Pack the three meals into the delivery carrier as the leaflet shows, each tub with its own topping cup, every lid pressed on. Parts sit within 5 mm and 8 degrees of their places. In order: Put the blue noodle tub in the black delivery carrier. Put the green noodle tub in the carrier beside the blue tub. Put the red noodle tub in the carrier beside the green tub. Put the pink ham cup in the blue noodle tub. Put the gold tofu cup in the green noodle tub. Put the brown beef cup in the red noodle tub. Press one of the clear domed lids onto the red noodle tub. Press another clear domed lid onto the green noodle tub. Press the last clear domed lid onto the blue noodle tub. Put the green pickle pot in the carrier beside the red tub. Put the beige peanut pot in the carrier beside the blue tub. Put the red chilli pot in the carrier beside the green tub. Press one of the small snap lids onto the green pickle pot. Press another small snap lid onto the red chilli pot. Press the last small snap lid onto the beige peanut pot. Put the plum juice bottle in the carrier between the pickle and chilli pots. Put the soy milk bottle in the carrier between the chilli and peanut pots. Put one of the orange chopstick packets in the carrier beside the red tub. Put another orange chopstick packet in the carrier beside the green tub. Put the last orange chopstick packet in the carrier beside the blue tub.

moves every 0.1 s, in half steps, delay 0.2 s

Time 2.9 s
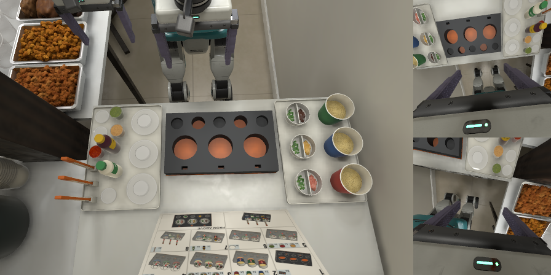C573 R425643371500600500400500494128e363572413 L494619335500600500400500494128e554581368

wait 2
R498500500
R494498499498502500500
R491498496498506500500
R489496496498508498500e495502515
R485496495496508497500e494504521
R483496495496510497500e490508522
R479496494496512497500e487512524
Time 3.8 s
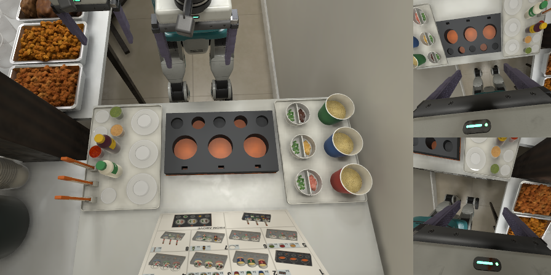C573 R423642370501600499400501498128e362573415 L494619335500600500400500494128e554581368

R477494493495514495500e488514528
R477494493495514495500e484518529
R474496495495514495500e484520528
R474498495497516493500e484522529
R475498493496516491500e484528529
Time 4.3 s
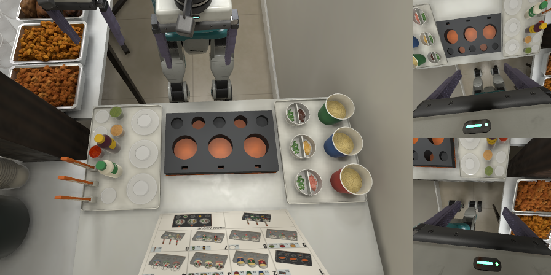C573 R418641369505600495400505508128e358577422 L494619335500600500400500494128e554581368

R477500493496516491500e482532527
R478502496496514491500e483536525
R480504496496514489500e483540523
R483506495496514487500e486540522
R487508493498512487500e485542513
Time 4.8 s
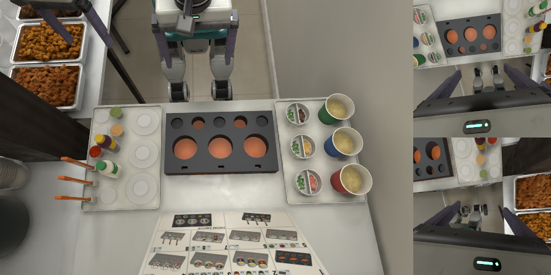C573 R411641367513599489404515523128e353586430 L494619335500600500400500494128e555581368

R491508492498508487500e487544506
R496510491498508487500e487546502
R502512492498506487500e489548496
R506512491500504490500e488548488
R510512490500502490500e491544484
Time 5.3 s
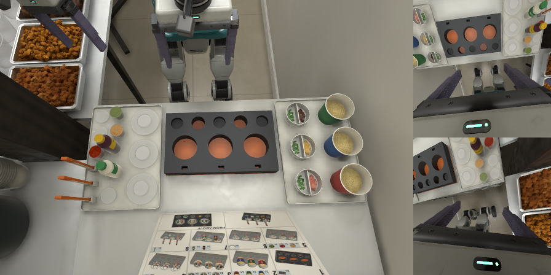C573 R408643365524596485410528533128e349599433 L494619335500600500400500494128e554581368

R514514489500498490500e492546478
R519512487500496492500e496538469
R523510486501496494500e497530461
R523510486501496496500e497526461
R523508486500494498500
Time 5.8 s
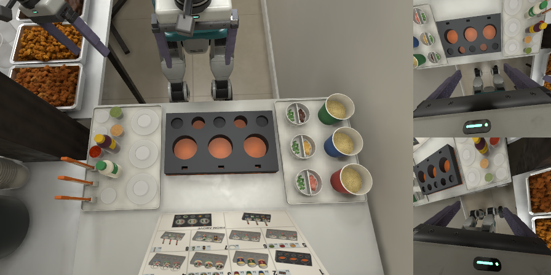C573 R412646362534593485413537533128e346611428 L494619335500600500400500494128e555581368

R523506486500492502500
R523506486499492504500e507510454
R523504486499492506500e506496460 Le502496500
R521502488498492508500e509490463
R517500485498492512500e510484459
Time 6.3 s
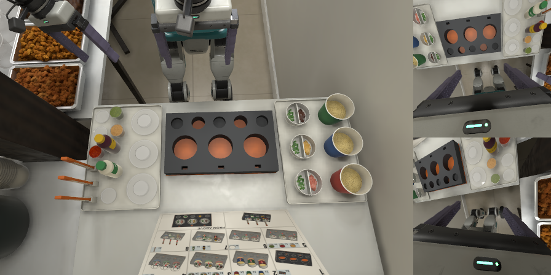C573 R418648358535593487411537528128e347617416 L494619335500600500400500494128e554580368

R513500486498494512500e511478465
R509500487498494512500e512476470
R504498489497496514500e512474472
R502496488495496515500e511472476
R498496487495498515500e512466480
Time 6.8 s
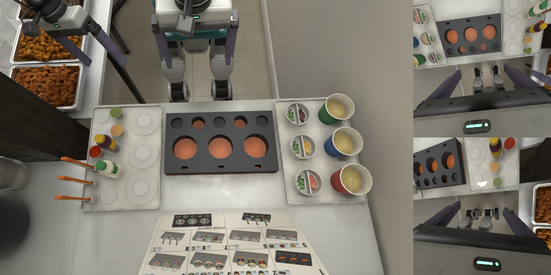C573 R422649355527596488407529521128e349612406 L494619335500600500400500494128e555580368

R494496489497500516500e512468482
R492494490497500514500e511470488
R490494490495500513500e510472492
R488494489495502513500e509470494
R487494491495502513500e509472496
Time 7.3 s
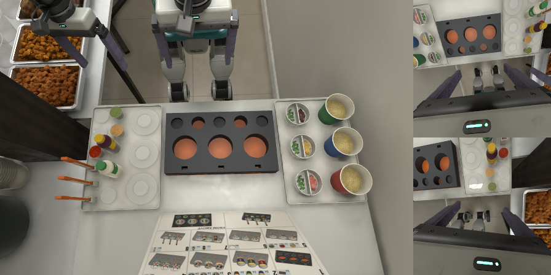C573 R421647352513598485403515519128e353604401 L494619334500600500400500494128e554580368

R487492491496502511500e509474498
R487494493498502512500e506476499
R487494493498502510500e506480499
R491494496497502507500e504488501
R493496497497502506500e504488503
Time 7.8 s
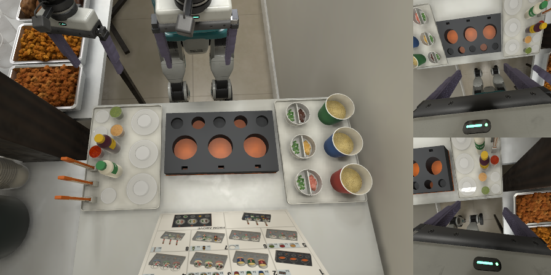C573 R418646349501598481402504520128e355596400 L494619335500600500400500494128e555580368

R494496497499502504500e504488501
hold
R498500500
hold
hold
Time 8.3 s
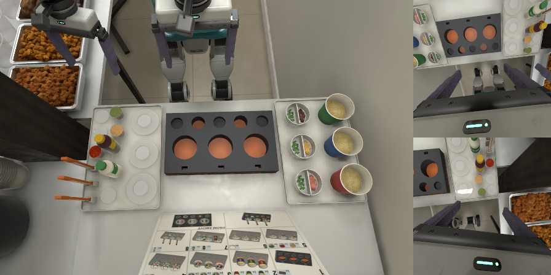C573 R416644348496598480402500522128e356593400 L494619335500600500400500494128e554580368

hold
B500500503
B500500515
B500500532
B500500548
R504500499 L504500499 B500500557
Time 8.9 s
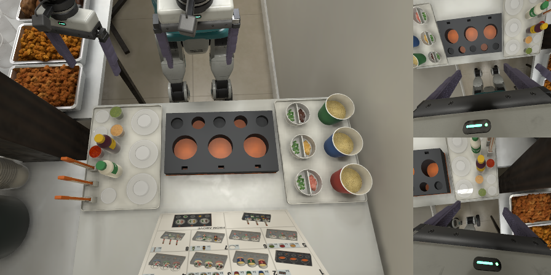C573 R417644347496598480402500520128e357593398 L495619335500600500400500493128e556580369

B500500558
B500500551
B500500537
L497500501 B500500518
R497500501
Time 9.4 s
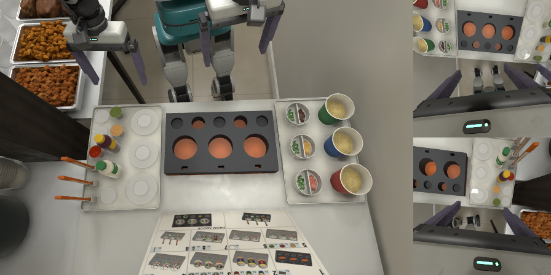C573 R438644336500598480400500500128e368593374 L518619339500600500404500473128e569580385

R496500500 L496500500
hold
hold
hold
hold
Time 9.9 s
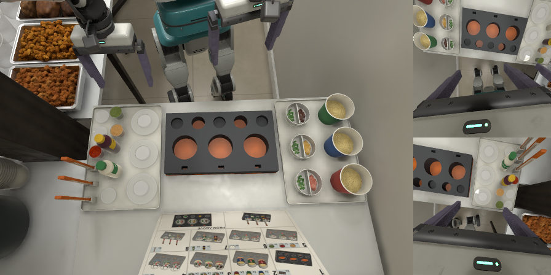C573 R441644335501598480400500497128e370593370 L520619341500600500405500470128e571580388

hold
E488492
E465477
E441460
E432454
E445463
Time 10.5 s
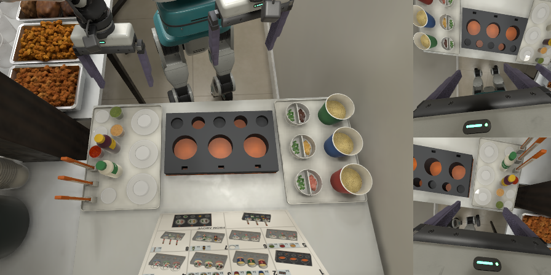C573 R441644335501598480400500497128e370593370 L520619340500600500405500470128e571580388

hold
hold
hold
hold
hold
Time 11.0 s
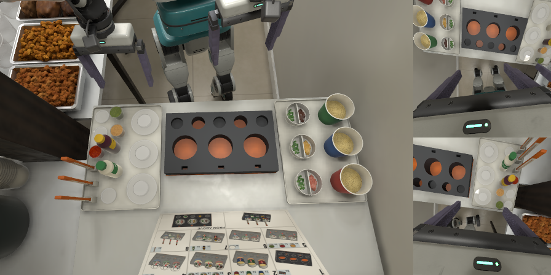C573 R441644335501598480400500497128e370593370 L520619341500600500405500470128e571580388

hold
L502502498500500500492
L517512492496496499500e515496508
L539522483494490497500e530490520
L562534474490484497500e541486530
L577546466487480494500e551500529
L585550465485478494500e551514523
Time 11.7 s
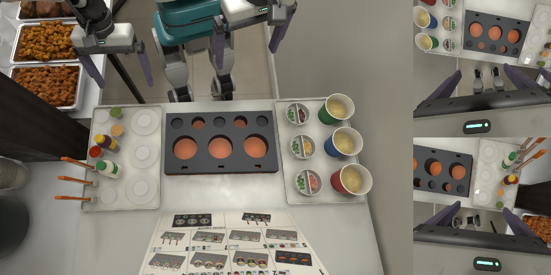C573 R441644335501598480400500497128e370593370 L524621339501600498406500467124e574579390

L588550463487478494500
L588550463487476492500
L586550463487476490500
L587550465487478490500
L587548465487478490500
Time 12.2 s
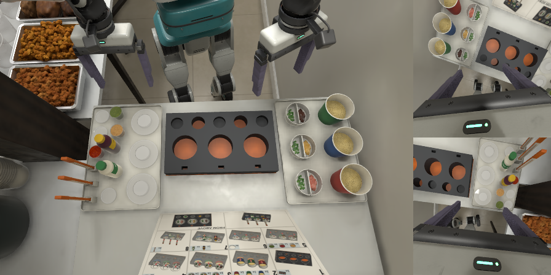C573 R441644335501598480400500497128e370594370 L547635329508599486415500448120e587583396

L588548463487478490500
L588548463487478490500
L587550465487478488500
L589548465489478489500
L589548467490478487500
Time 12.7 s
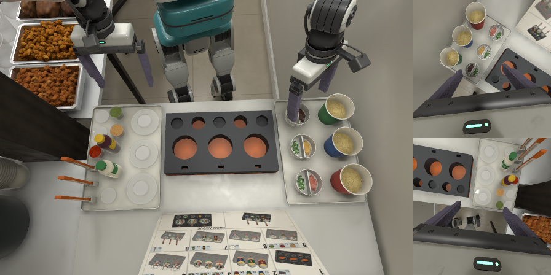C573 R441644335501598480400500497128e370594370 L571648319521595478428500431120e595590398

L589548467490478487500
L587548467490478487500
L581546468492478487500
L564536474493484489500
L545524482495490493500
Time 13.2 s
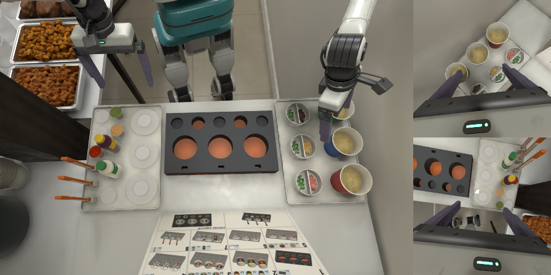C573 R441644335501598480400500497128e370594370 L593661311535591476442500418120e597598397

L523512493497494496500
hold
hold
hold
hold
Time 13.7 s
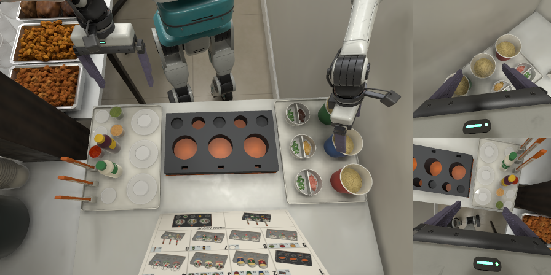C573 R441644335501598480400500497128e370594370 L606668306544587476452500412120e595602394

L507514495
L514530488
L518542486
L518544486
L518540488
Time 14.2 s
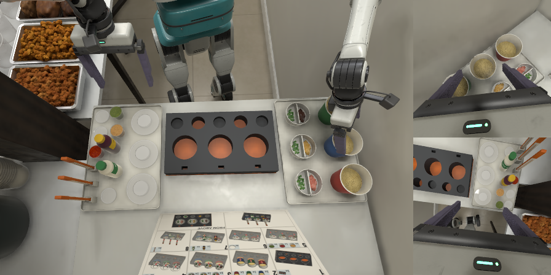C573 R441644335501598480400500497128e370594370 L607670305544587476452500412120e595603393

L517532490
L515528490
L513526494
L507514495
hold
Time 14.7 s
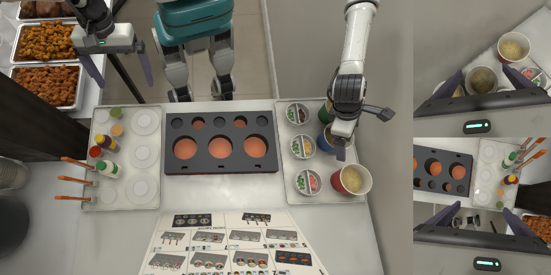C573 R441644335501598480400500497128e370594370 L612681302544587477452500412120e593610391

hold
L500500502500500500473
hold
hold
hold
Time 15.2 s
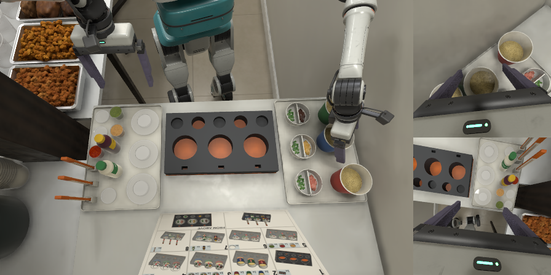C573 R441644335501598480400500497128e370594370 L613683301544587476452500412120e593611390

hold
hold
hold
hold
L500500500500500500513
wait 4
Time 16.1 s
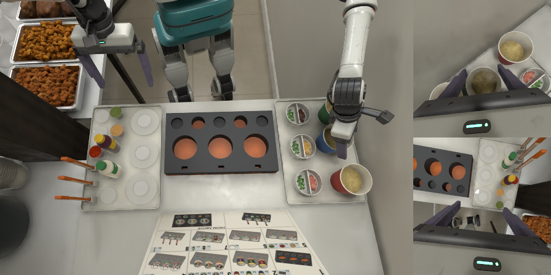C573 R441644335501598480400500497128e370594370 L613683301544587476452500412093e593611390

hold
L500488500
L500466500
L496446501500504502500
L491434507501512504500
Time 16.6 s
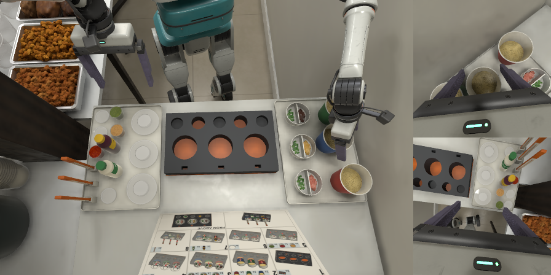C573 R441644335501598480400500497128e370594370 L613682301544587476452500412106e593610390

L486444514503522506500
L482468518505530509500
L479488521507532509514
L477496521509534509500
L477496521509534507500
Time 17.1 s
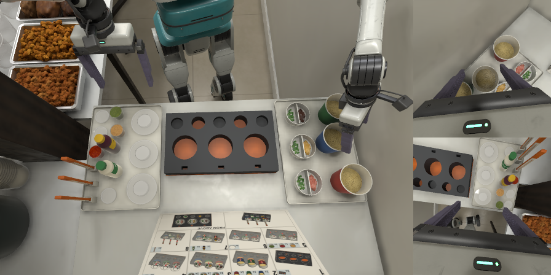C573 R441644335501598480400500497128e370594370 L610668304536589472439500421106e599603397

L477494523509534507500
L479496521509528507500
L486496514507520505500
L491498509504514503500
hold
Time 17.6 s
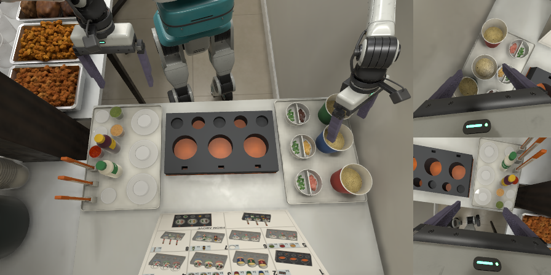C573 R441644335501598480400500497128e370594370 L604667310521593470418500443120e605603404

hold
hold
hold
hold
L503516494
L504534486
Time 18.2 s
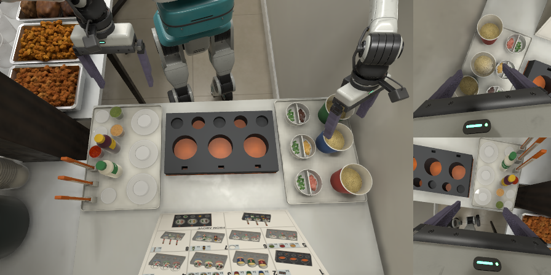C573 R441644335501598480400500497128e370594370 L603667311518594470415500448120e605603405

L505546480
L507546481
L506542485
L506536487
L506532489
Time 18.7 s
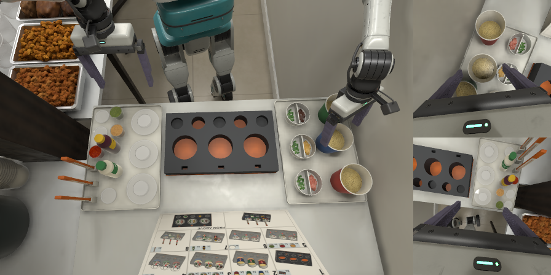C573 R441644335501598480400500497128e370594370 L604677307518594471415500448120e604607401

L505528493
L503514494500500500500
L502504498
hold
L500500500500500500473
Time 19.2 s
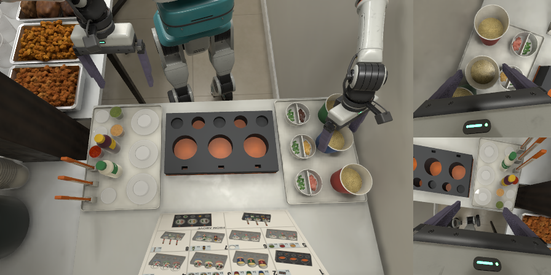C573 R441644335501598480400500497128e370594370 L605683305518594471415500448120e602611399

hold
hold
hold
hold
hold
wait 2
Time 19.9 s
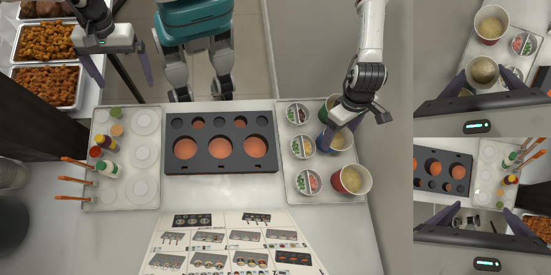C573 R441644335501598480400500497128e370594370 L605683305518594471415500448096e602611398

L500478500500500500497
L496452499
L476430499500504500500
L454426498500510500500
L426448494500518500500e488468496
L406478494500524500500e485478490
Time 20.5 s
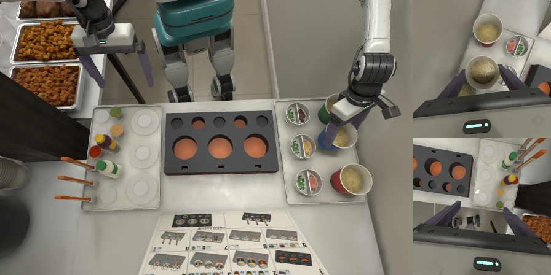C573 R441644335501598480400500497128e370594370 L602673305517594471413500450096e602608399

L394496494500524500500
L394500494500524500500
L394500494500526500500
L394500494500526500500
L394500494500526502500
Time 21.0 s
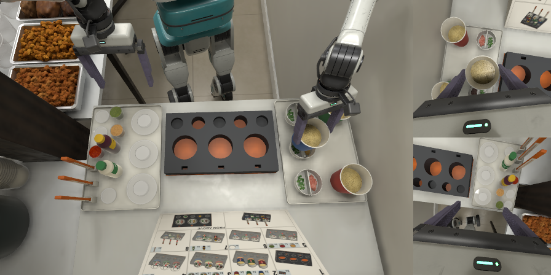C573 R441644335501598480400500497128e370593370 L576668303511594468405500470096e597603395

L394500494500526502500
L394500494500524500500
L392500496500524500500
L394498496500526502500
L396498494500526502500
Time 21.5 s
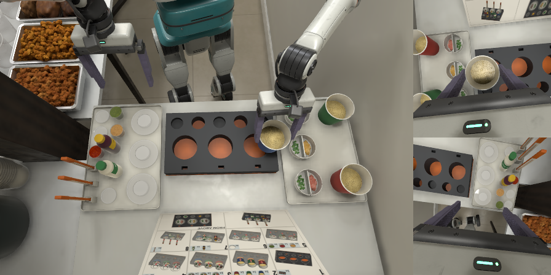C573 R441644335501598480400500497128e370593370 L546668301503594466400500494096e588602388

L396500494500524500500e443496472
L392500496500524500500
L394498496498526500500
L396500496498526502500
L396500494500524502500
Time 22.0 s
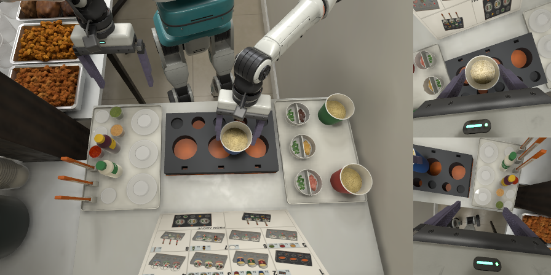C573 R441644335501598480400500497128e370593370 L517669300494594467402500518096e572603379

L394500496500524500500
L394500496500526500500
L402498495498524500500
L424498498498518500500
L446498499498512502500
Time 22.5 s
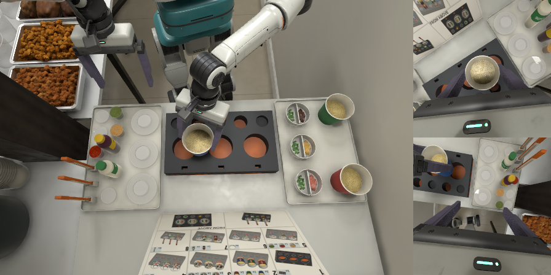C573 R441644335501598480400500497128e370593370 L488669299486594470409500541096e552606374

L472498498500506502500
hold
hold
L502500500498500500500
hold
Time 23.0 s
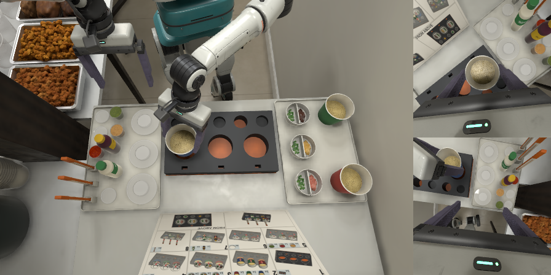C573 R441644335501598480400500497128e370593370 L478669299483594471412499548096e541607373

hold
hold
L500510500
L500524500
L500540500
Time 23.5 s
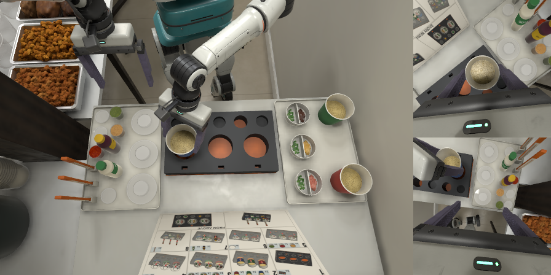C573 R441644335501598480400500497128e370593370 L478669299483594470412500548096e541607373

L500546500
L500546500
L500538500500500500511
L500522500
hold
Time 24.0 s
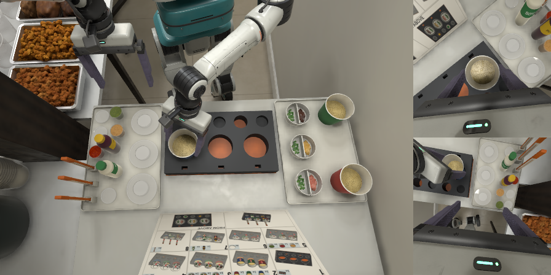C573 R441644335501598480400500497128e370593370 L478681298483594470412500548096e542612373

hold
hold
hold
L500478500
L504452501500498500500
L518438504500490500500
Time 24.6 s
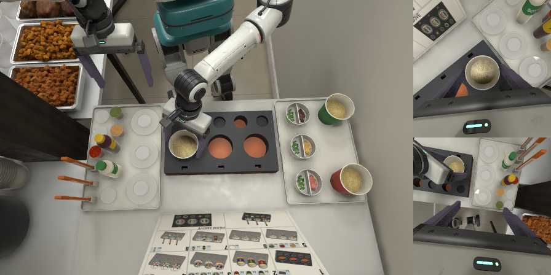C573 R441644335501598480400500497128e370593370 L478682298483594470412500548107e541614373

L537440509498482502500
L557462511496474501500
L569488515496466501514
L572500518496464501500
L574502518496464501500
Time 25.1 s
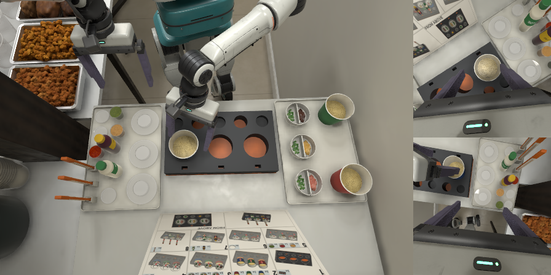C573 R441644335501598480400500497128e370593370 L486669300487593466407500536107e550605374

L575502516494464501500
L575500516494464501500
L574500518496464499500e542476520
L576500518496464499500
L576500518496464499500
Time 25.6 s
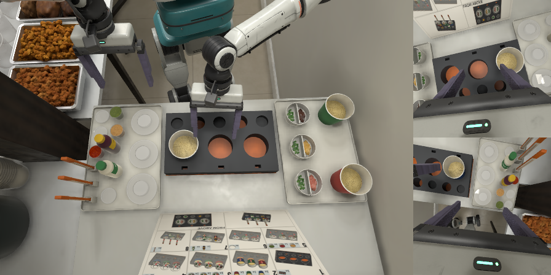C573 R441644335501598480400500497128e370593370 L504669304497591458400500506107e567600378

L576500518496464497500
L576502518494462497500
L576500520494462497500
L576500520496464497500
L576500520497464496500
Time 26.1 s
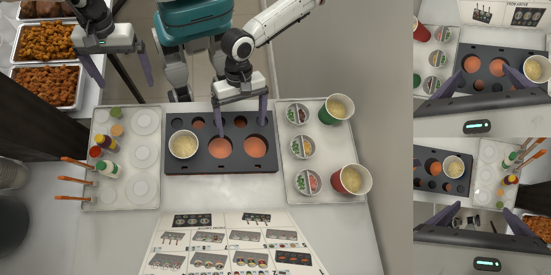C573 R441644335501598480400500497128e370593370 L527669310515588455405499468121e577595383

L576500520497464496500
L574500522497464496500
L576500522495464495500
L576500522497464496500
L576502522497464496500
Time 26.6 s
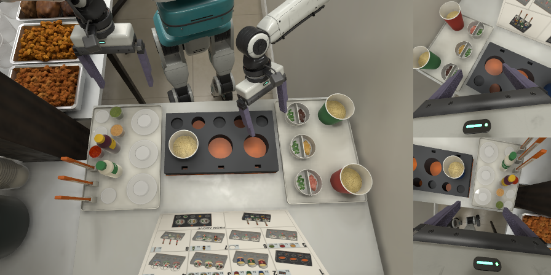C573 R441644335501598480400500497128e370593370 L548669315532586460422500438121e584594388

L576500522497464496500
L576500524497464494500e513494512
L576500524499462494500
L574500524499462494500
L574500524499464494500
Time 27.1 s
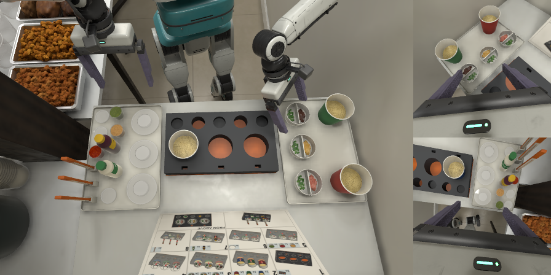C573 R441644335501598480400500497128e370593370 L569669321548582470448500415121e589593392

L575500526499464494500
L573500526499464494500
L571500525499464494500
L568500523499466494500
L554500519499474494500
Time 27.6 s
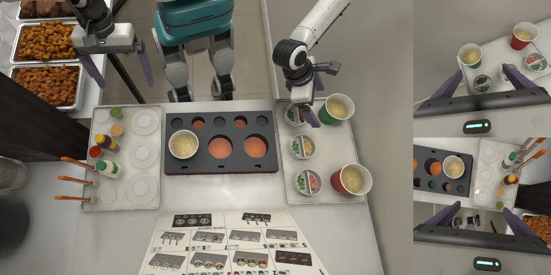C573 R441644335501598480400500497128e370593370 L589669328560579488480500402121e592595394

L539500513501482496500
L519500507500490498500
hold
hold
L500498500
